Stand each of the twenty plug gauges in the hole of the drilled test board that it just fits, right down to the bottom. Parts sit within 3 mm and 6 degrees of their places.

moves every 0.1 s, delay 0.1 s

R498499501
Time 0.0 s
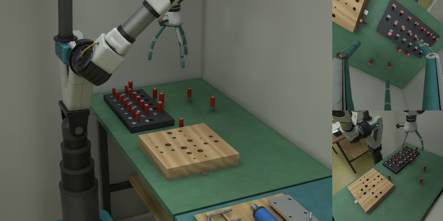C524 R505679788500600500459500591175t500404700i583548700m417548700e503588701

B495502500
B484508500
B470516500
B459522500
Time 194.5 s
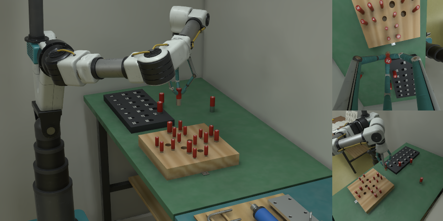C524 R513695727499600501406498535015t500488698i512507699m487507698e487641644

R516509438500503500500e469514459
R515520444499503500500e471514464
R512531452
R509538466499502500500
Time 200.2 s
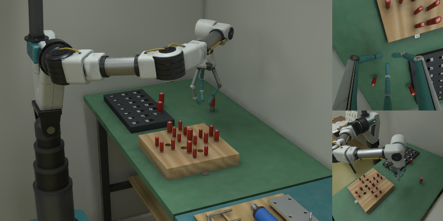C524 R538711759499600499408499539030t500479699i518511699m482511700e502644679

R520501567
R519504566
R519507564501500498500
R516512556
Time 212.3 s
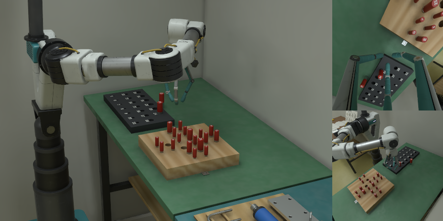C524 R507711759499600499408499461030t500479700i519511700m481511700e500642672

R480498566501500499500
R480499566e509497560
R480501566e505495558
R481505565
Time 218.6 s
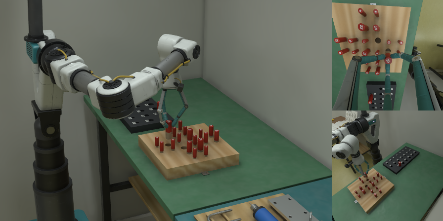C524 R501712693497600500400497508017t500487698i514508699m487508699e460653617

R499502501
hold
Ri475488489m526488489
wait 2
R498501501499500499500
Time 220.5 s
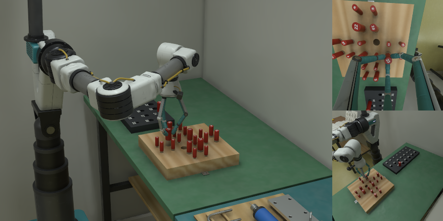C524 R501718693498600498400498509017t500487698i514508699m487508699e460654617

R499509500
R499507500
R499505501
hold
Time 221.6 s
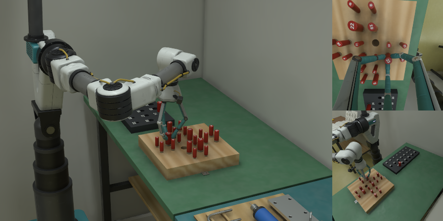C524 R501722693498600498400498509018t500486698i515509699m486508699e460654617

Rt500498500i501501500m499501500
Rt500498499i501501499m499501499
R498498501t500497500i502501500m498501500
R498493501i502501500m497501500
R498486501t500498501m497501500
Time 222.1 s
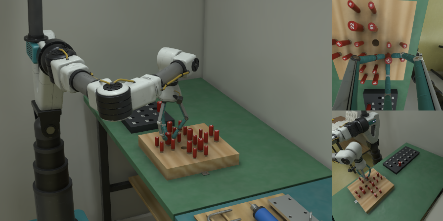C524 R501722693498600498400498509025t500483698i517510699m483510699e460654617

R499477502t500497501
R499472505t500496501i501501500
R497471516
R496475530m499500500
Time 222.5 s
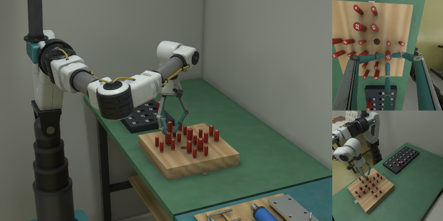C524 R500713696498600498400499509030t500478699i519511699m481511699e462653618

R494482546i501500500
R494489558
R493495565500500500500t500499500
R492498568
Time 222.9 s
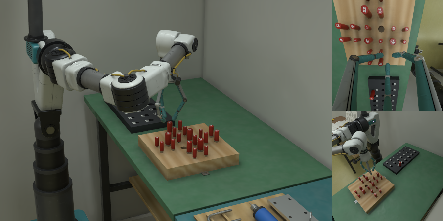C524 R499709714498600498400499509032t500478699i519511699m481511699e475650630

R492499569501500499500
R492499569e537477549
R492499568
R492498567501500499500
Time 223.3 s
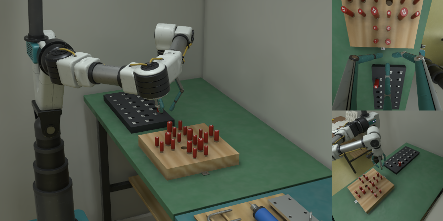C524 R496709737499600498400499508032t500477699i519511699m481511699e489644648

R491500568
R492502568502500499500
R492505567e521495558
R493507564
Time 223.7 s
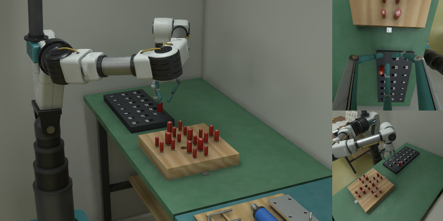C524 R494711759500600499400500508032t500477699i519511699m481511699e499641669

R493511556
R494514546
R496515530
R497513517
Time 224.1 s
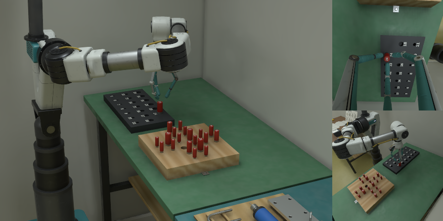C524 R492715774500600499400500508032t500477699i519511699m481511699e502642686

R498508507
hold
hold
hold
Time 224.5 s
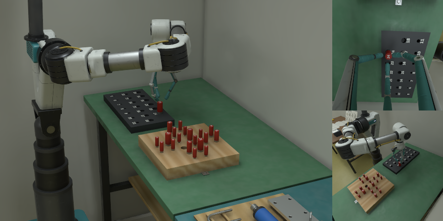C524 R492717775500600500400500508032t500477699i519511699m481511699e503643687

R499499500
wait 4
R499500500
hold
hold
R498503500
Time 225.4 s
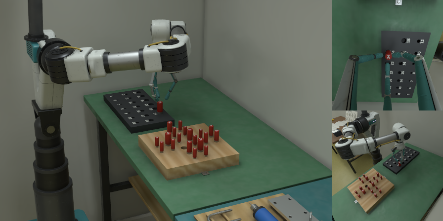C524 R492717775500600500400500508032t500477699i519511699m481511699e503643687

R498507500
R498514499
R498518500
R498518500
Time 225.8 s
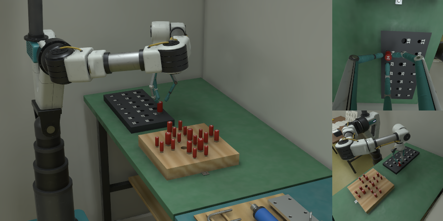C524 R492721774500600500400500508032t500477699i519511699m481511699e503645687

R498514500
hold
R499503500
hold
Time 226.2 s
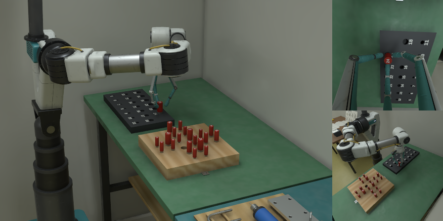C524 R492725774500600500400500508032t500477699i519511699m481511699e503647687

hold
R499499501
hold
Rt500504500i496498500m504498500
hold
R499500501t500504500m504498500
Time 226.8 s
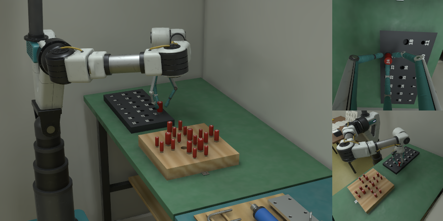C524 R492725774500600500400500508028t500480699i518510699m482510699e503647687

Rt500504500i496498500m505498500
Rt500504500m501500500
Rt500501500i497499499m503498499
R498496500t500506497i489494496m512494495
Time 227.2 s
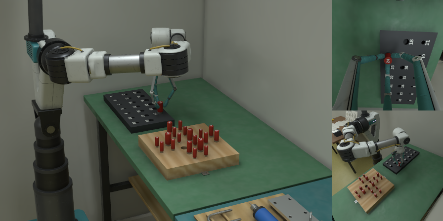C524 R492725774500600500400500508022t500484699i515509700m484509700e503647687

R498490500t500513495i481489492m521488491
R498478500t500512495i483491493m518491493
R499464500t500510497
R500454496
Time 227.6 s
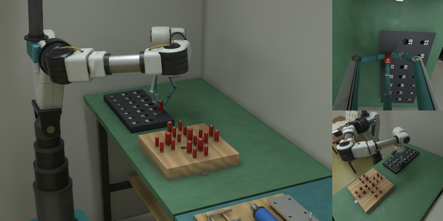C524 R492722774500600500400500508018t500486698i514508699m486508699e503645686

R501451488500499500500t500512496i480490492m519489492
R504452476t500514495i478489491m522488491
R507455464500498500500t500516494i476487489m524487489e489483461
R510460452500498500500e485486451
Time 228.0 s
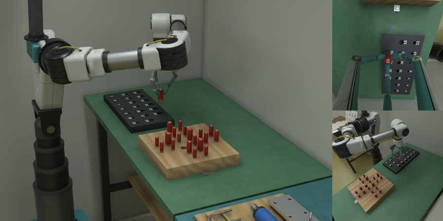C524 R494705768500600500400500507018t500486698i514508699m486508699e501638679

R512466444499497500500
R514473440499497501500m524487490
R515479437499496501500
R515484435499496501500
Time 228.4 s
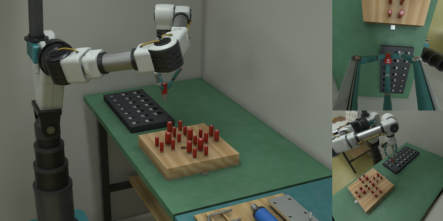C524 R499695749500600500400500504018t500486698i514508699m486508699e495637661

R515490434499496500500
R514494434499496500500
R515496434499496500500e466513447
R515497434499496501500e464512450
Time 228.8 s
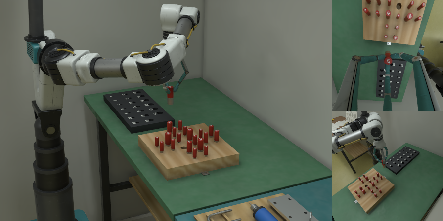C524 R504693729499600500400499500018t500486698i514508699m486508699e485641643

R515498433499496500500t500515495i475488489
R515502435499496500500
R514508437499497500500
R513518442499497500500
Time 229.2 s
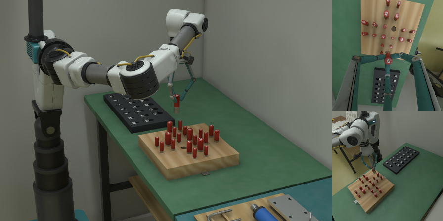C524 R511694704499600500400499495018t500486698i514508699m486507699e473646628

R511529449499497500500
R509537460
R506542473499498500500
R503538485
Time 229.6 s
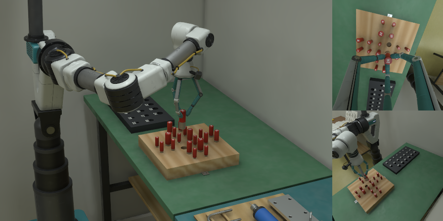C524 R514703690498600500400498492018t500486698i514508699m486507699e464651620

R500529493
R499517498
hold
hold
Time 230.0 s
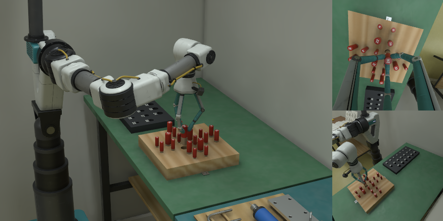C524 R515713687498600499400498491018t500486698i514508699m486507699e462653618

hold
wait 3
R498498502i475488489m525488489
hold
hold
